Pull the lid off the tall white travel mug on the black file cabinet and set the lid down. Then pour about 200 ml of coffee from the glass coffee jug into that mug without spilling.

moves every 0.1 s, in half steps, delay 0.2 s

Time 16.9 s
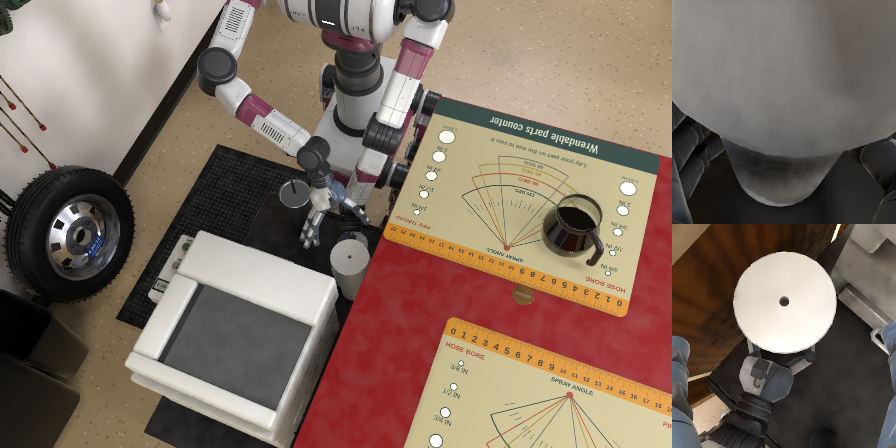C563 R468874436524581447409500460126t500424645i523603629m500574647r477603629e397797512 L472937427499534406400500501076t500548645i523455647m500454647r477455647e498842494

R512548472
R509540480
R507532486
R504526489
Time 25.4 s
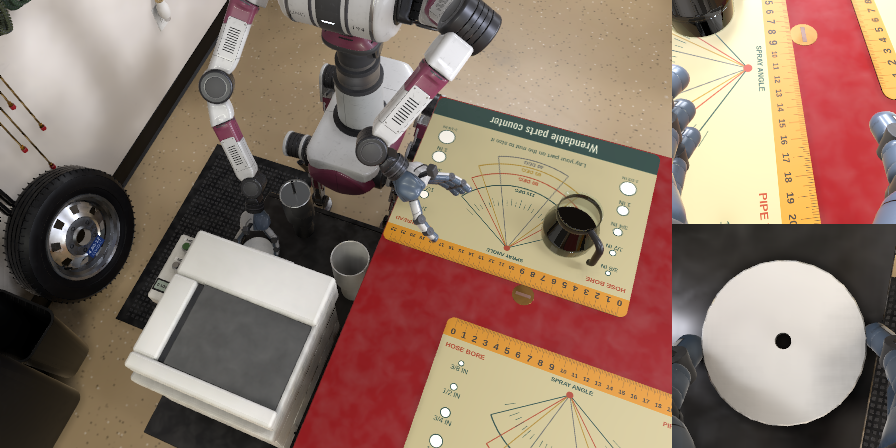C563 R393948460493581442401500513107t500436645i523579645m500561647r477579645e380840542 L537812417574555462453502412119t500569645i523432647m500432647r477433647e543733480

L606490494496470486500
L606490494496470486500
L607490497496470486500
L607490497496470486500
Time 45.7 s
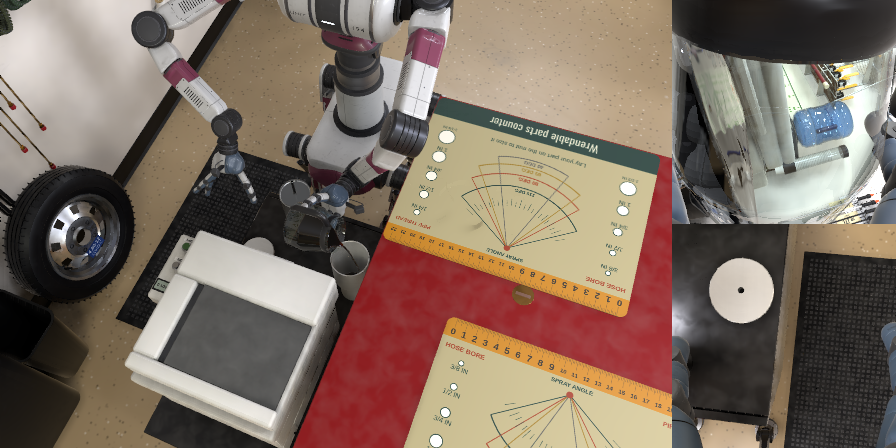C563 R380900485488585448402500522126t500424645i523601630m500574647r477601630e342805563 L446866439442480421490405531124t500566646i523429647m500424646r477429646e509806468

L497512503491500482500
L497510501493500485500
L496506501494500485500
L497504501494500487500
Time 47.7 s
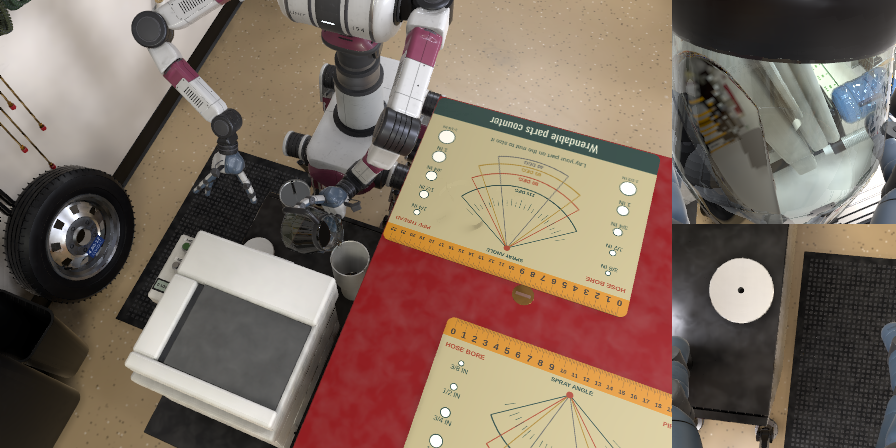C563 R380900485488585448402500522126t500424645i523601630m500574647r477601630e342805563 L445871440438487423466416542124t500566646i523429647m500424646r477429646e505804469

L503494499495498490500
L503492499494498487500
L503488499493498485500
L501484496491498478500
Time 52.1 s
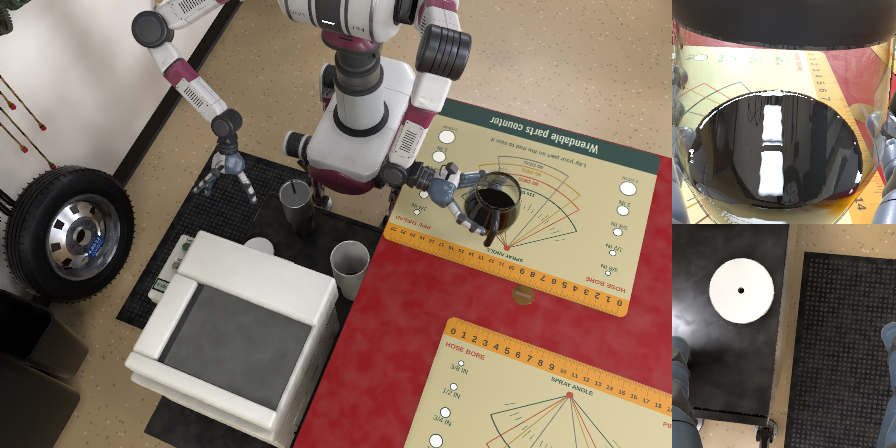C563 R380900485488585448402500522126t500424645i523601630m500574647r477601630e342805563 L563825426592515464464502407124t500567646i523431648m500425646r477430646e532745472

L603504476500466500500
L603504476498466499500
L601504477498468499500
L590512478498472499500
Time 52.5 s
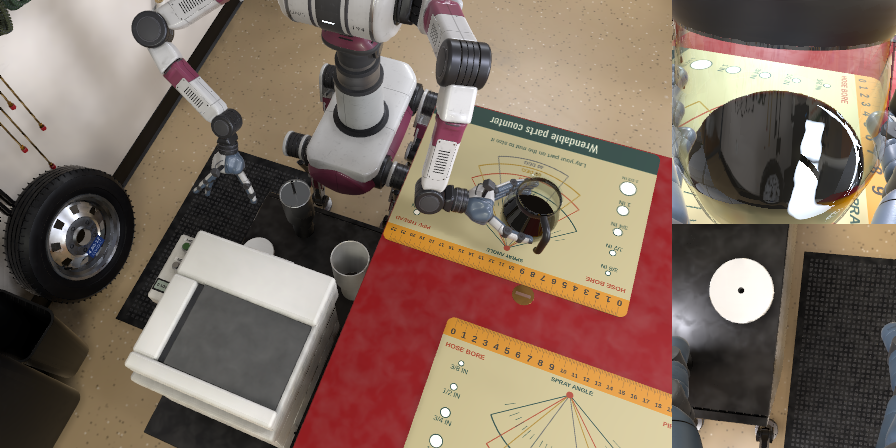C563 R380900485488585448402500522126t500424645i523601630m500574647r477601630e342805563 L585827421598515490489502401124t500567646i523431648m500425646r477430646e542753469

L576522482498476499500
L553532487500484500500
L530538491501492498500
L512536496
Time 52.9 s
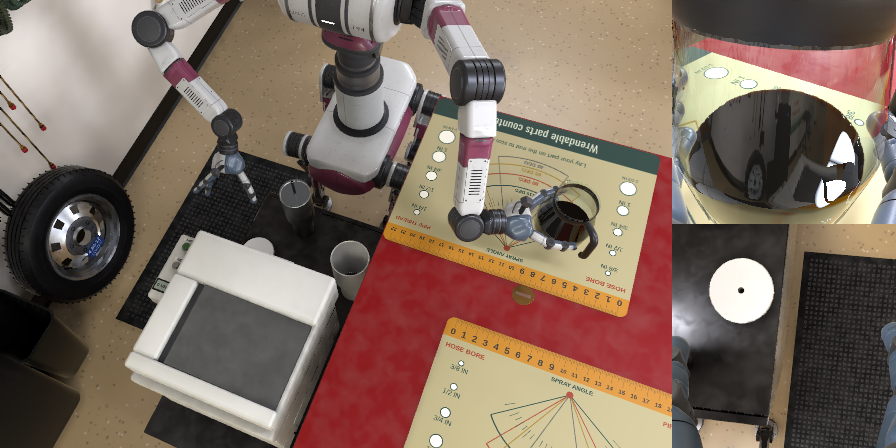C563 R380900485488585449402500522126t500424645i523601630m500574647r477601630e342805563 L604831417598515511511501401124t500567646i523431648m500425646r477430646e548766466

L503528499498500499500
L500522500
L500518500
L498510499
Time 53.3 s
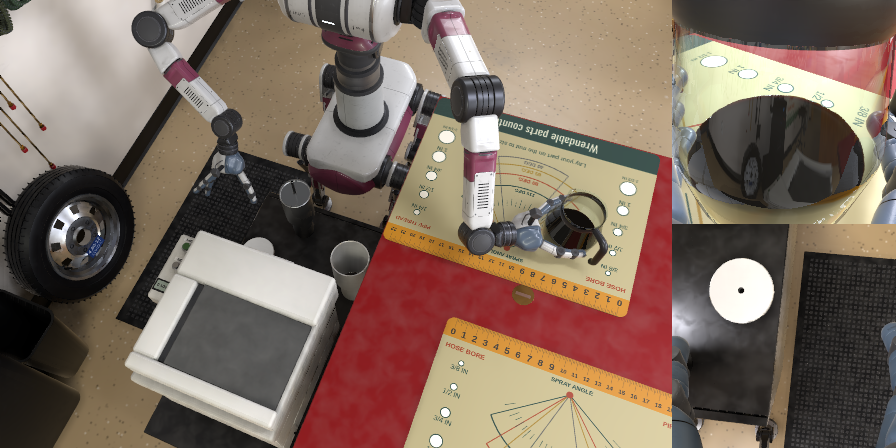C563 R380900485488585449402500522126t500424645i523601630m500574647r477601630e342805563 L607838417598515513513501401124t500567646i523431648m500425646r477430646e548773465

hold
hold
hold
L502504501t500487503i500506502m500507503r500508502
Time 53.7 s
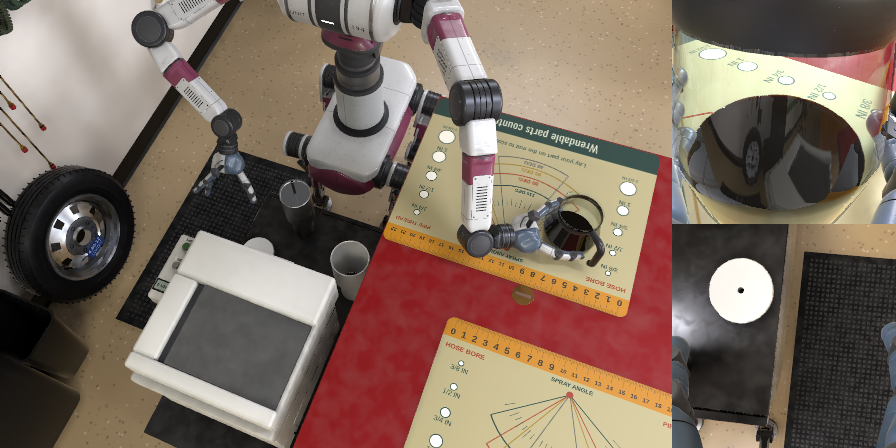C563 R380900485488585448402500522126t500424645i523601630m500574647r477601630e342805563 L606840416598514513513501401124t500567646i523431648m500425646r477430646e547775464

Lt500499500i500500501m500500501r500500501
Lt500501500i500499500m500499499r500498500
Lt500502500i500498499m500498498r500497500
Lt500503501i500498499m500498498r500497500
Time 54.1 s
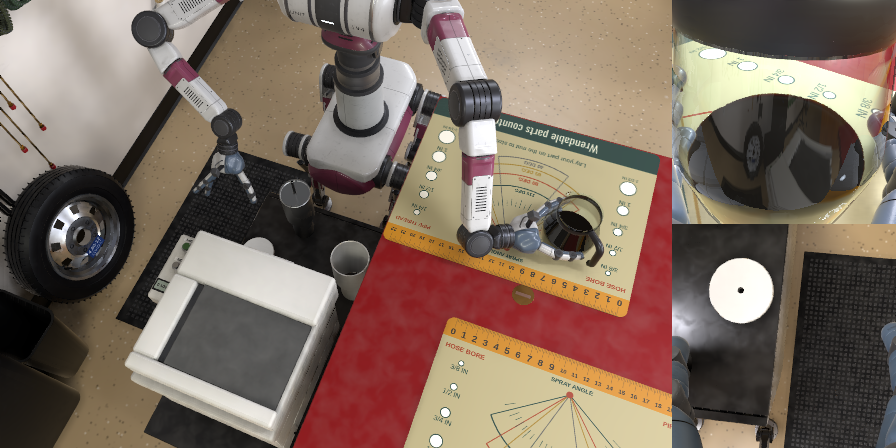C563 R380900485488585448402500522126t500424645i523601630m500574647r477601630e342805563 L606840417598514513513501401126t500568645i523429647m500423646r477428646e547775464

Lt500509498i500492496m500493495r500493497
Lt500517492i500487492m500485490r500487492
Lt500525484i500474483m500477485r500483489
Lt500525482i500476485r500477485
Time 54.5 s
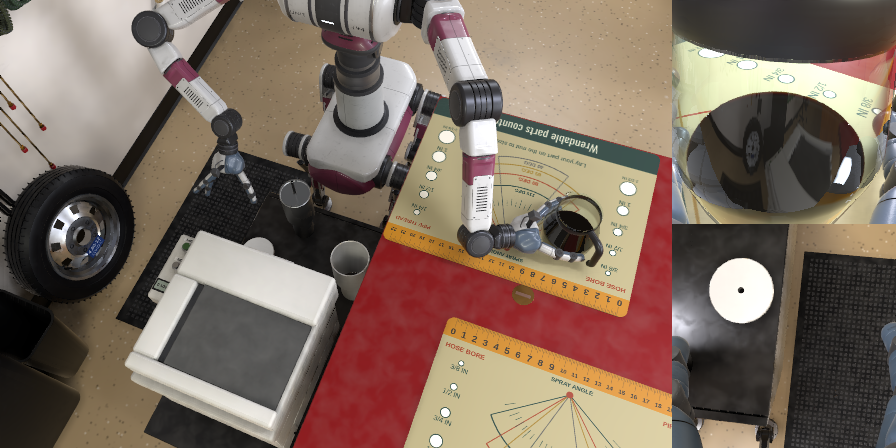C563 R380900485488585448402500522126t500424645i523601630m500574647r477601630e342805563 L607840417598515513513501401126t500575645i523423645m500419642r477423645e548775464

Lt500518485
hold
Lt500505495i500499499
hold
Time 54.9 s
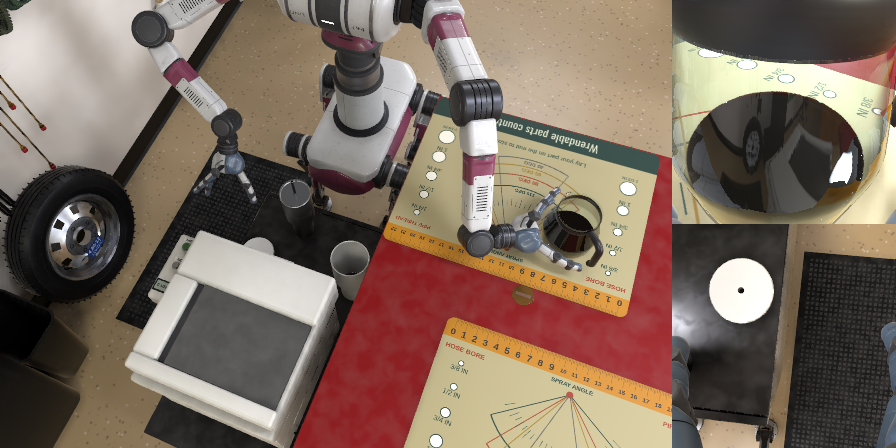C563 R380900485488585448402500522126t500424645i523601630m500574647r477601630e342805563 L606840417598515513513501401126t500599628i523398629m500398629r477399630e548775464

hold
L494496498
L484490497
L468482495
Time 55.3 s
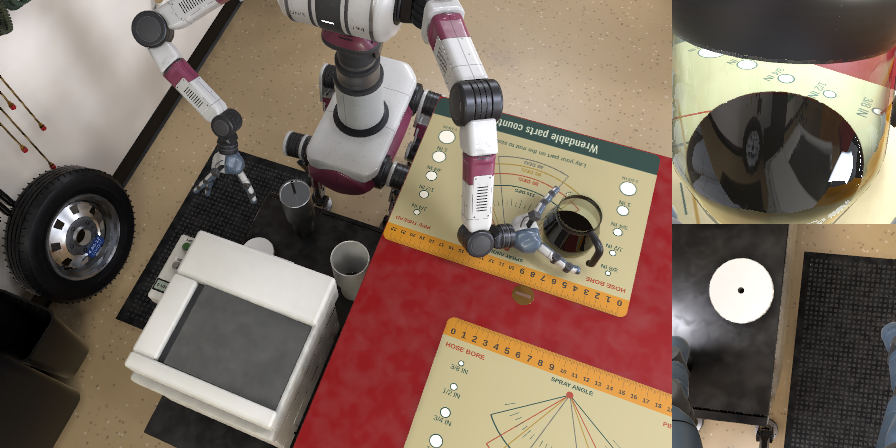C563 R380900485488585448402500522126t500424645i523601630m500574647r477601630e342805563 L606840417598515513513501401126t500601625i523398629m500398629r477398629e548775464

L453472495
L446460492501500503500
L444446491500502506500
L448434493498506512500
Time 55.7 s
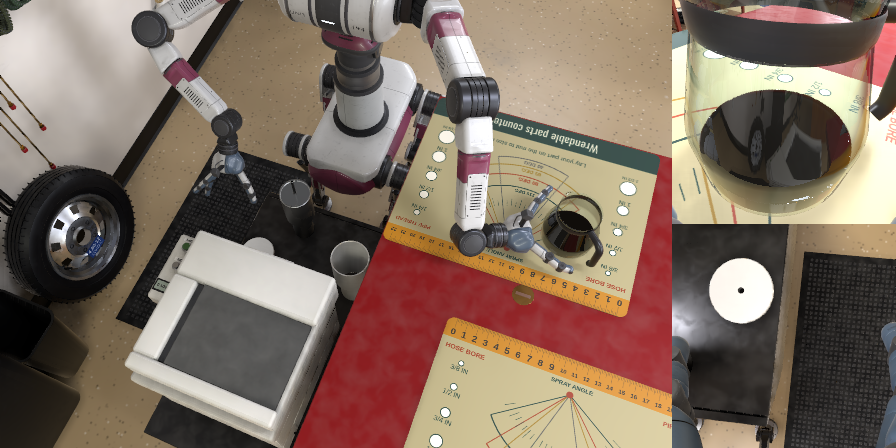C563 R380900485488585448402500522126t500424645i523601630m500574647r477601630e342805563 L599836416598515513513501401126t500601625i523398629m500398629r477398629e544770465

L457424496498508518500
L467420497499508521500
L473418497499508523500
L476422496497508522500
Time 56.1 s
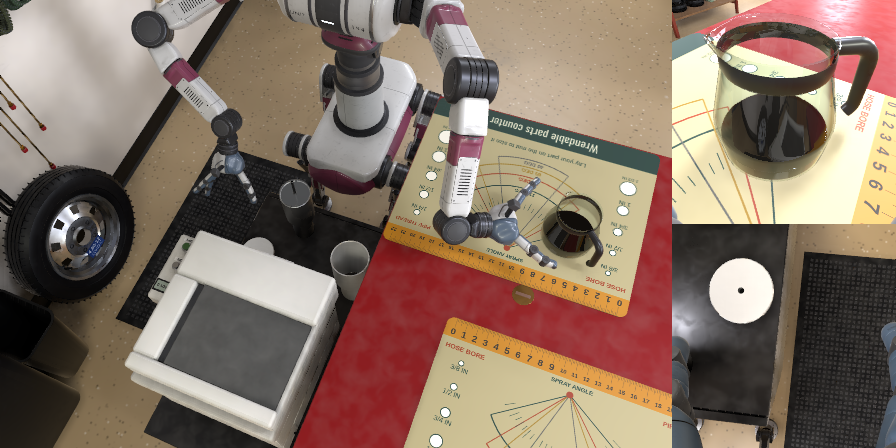C563 R380900485488585448402500522126t500424645i523601630m500574647r477601630e342805563 L588821414596525508508502400126t500601625i523398629m500398629r477398629e545752470

L479428499497508520500
L484442499499506516500
L488460498498504512500
L492478497500502506500
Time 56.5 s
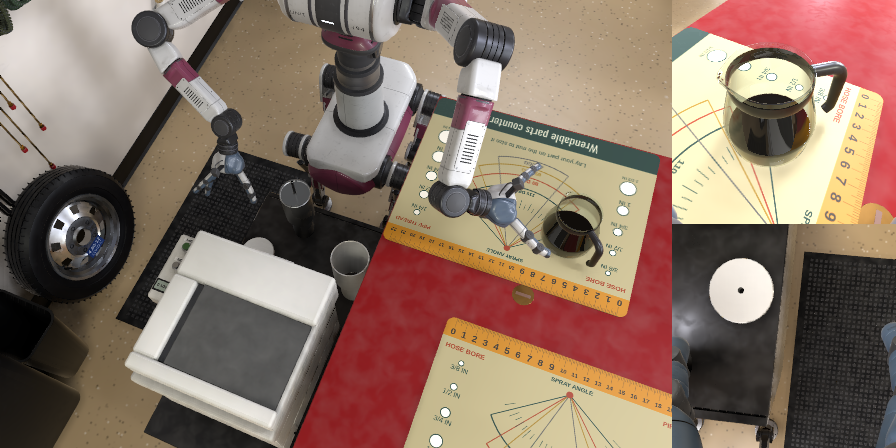C563 R380900485488585448402500522126t500424645i523601630m500574647r477601630e342805563 L583806414592540501501501400126t500601625i523398629m500398629r477398629e551739478

L498490499
L500496500500500500500
hold
L500500500
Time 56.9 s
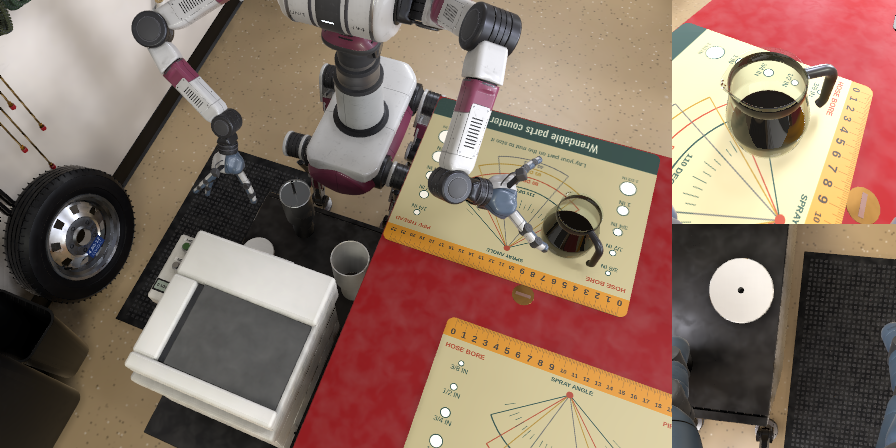C563 R380900485488585448402500522126t500424645i523601630m500574647r477601630e342805563 L582802413590544499499501400126t500601625i523398629m500398629r477398629e552737480

hold
hold
hold
hold
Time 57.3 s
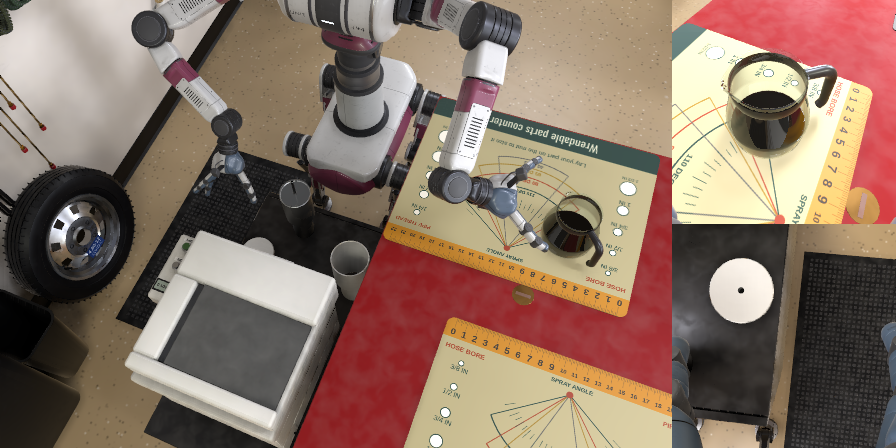C563 R380900485488585448402500522126t500424645i523601630m500574647r477601630e342805563 L582802413590544499499500400126t500601625i523398629m500398629r477398629e552737479

hold
hold
hold
hold
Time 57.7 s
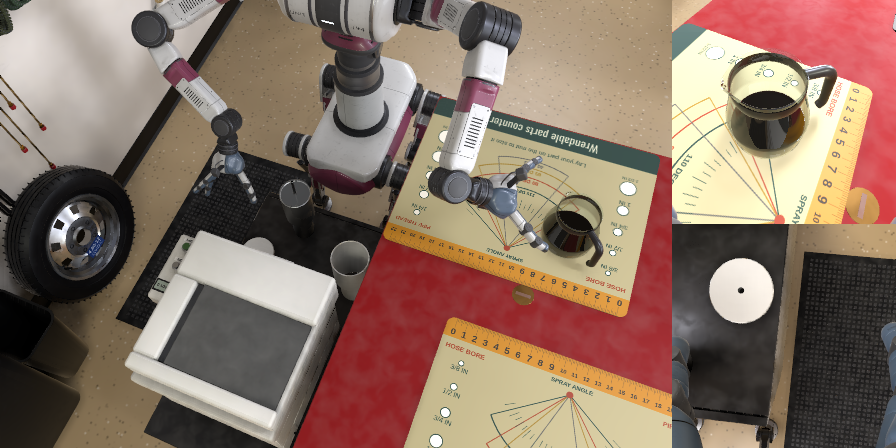C563 R380900485488585448402500522126t500424645i523601630m500574647r477601630e342805563 L582801413590544499499500400126t500601625i523398629m500398629r477398629e552737479

hold
hold
hold
hold
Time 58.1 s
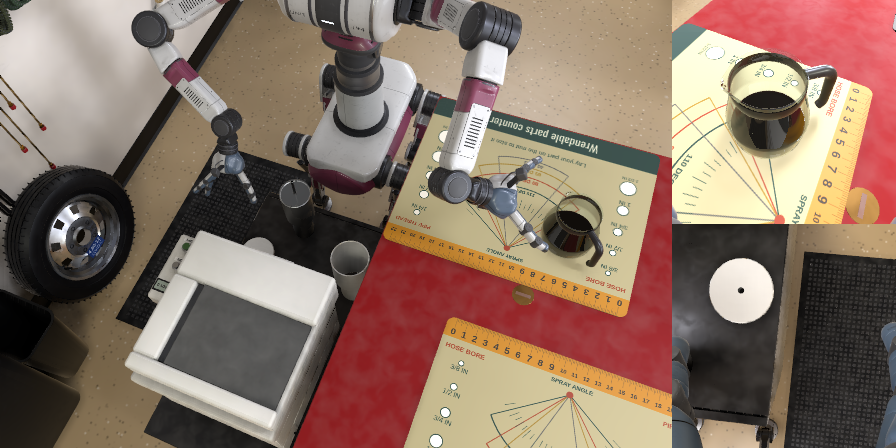C563 R380900485488585448402500522126t500424645i523601630m500574647r477601630e342805563 L582801413590544499499500400126t500601625i523398629m500398629r477398629e552737479

hold
hold
hold
hold
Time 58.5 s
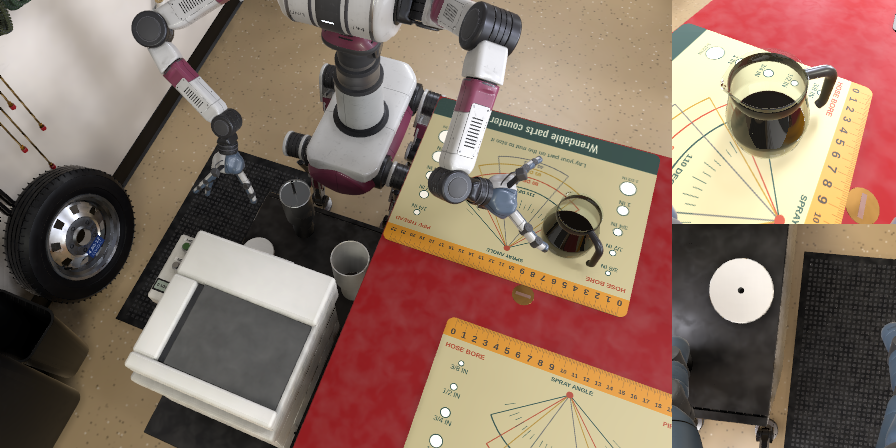C563 R380900485488585448402500522126t500424645i523601630m500574647r477601630e342805563 L582801413590544499499500400126t500601625i523398629m500398629r477398629e552737479

done
